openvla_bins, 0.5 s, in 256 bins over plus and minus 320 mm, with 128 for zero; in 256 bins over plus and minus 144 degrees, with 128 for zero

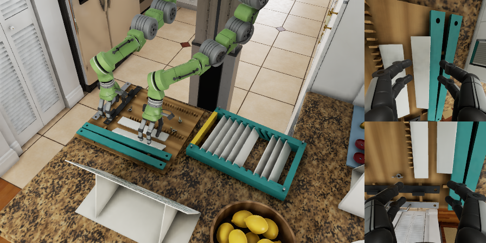R -303 -57 1371, 0 65 76, -43 69 -58, 89, tips 18 -52 147, 18 53 146, -18 52 146, -18 -52 147. L -139 62 1312, -19 87 45, -39 35 -85, 56, tips 19 36 147, 18 -36 147, -18 -36 147, -18 36 146. Base. Camera 1053, 3 -69 -72

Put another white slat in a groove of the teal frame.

128 128 128 128 128 128 179 128 128 128 128 128 128 128 128 128 128 128 128 127 134 132 128 128 128 114 128 128 128 128 128 128 128 128 128 128 128 128 128 128 128
